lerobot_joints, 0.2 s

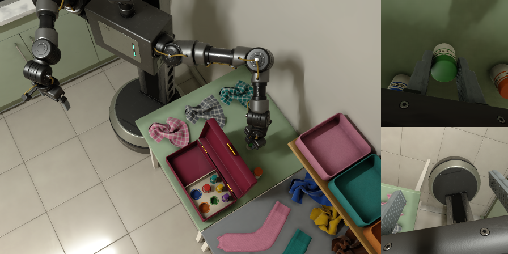R joints 149 -12 -146 74 -27 72 -171, 540 -16 405, 0 0 -100, 0 -100 0, 110. L joints 38 117 -76 97 -53 17 -130, 149 739 83, 0 0 -100, 48 88 0, 31. Torso joints 666. Base. Camera 889 772 1753, -36 -18 -91, -51 86 3
{"right_j1.pos": 149.2, "right_j2.pos": -11.9, "right_j3.pos": -146.2, "right_j4.pos": 74.3, "right_j5.pos": -26.5, "right_j6.pos": 71.9, "right_j7.pos": -170.6, "right_grip.pos": 100, "left_j1.pos": 37.8, "left_j2.pos": 117.2, "left_j3.pos": -76.2, "left_j4.pos": 97.2, "left_j5.pos": -53.0, "left_j6.pos": 16.8, "left_j7.pos": -129.9, "left_grip.pos": 28, "t1.pos": 665.5, "forward.pos": 0.0, "left.pos": 0.0, "turn_left.pos": 0.0}

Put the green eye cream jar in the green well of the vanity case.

{"right_j1.pos": 149.1, "right_j2.pos": -11.8, "right_j3.pos": -146.2, "right_j4.pos": 74.4, "right_j5.pos": -26.5, "right_j6.pos": 71.9, "right_j7.pos": -170.6, "right_grip.pos": 100, "left_j1.pos": 36.3, "left_j2.pos": 120.7, "left_j3.pos": -69.8, "left_j4.pos": 97.8, "left_j5.pos": -58.0, "left_j6.pos": 20.2, "left_j7.pos": -130.6, "left_grip.pos": 1, "t1.pos": 665.7, "forward.pos": 0.0, "left.pos": -0.1, "turn_left.pos": 0.0}
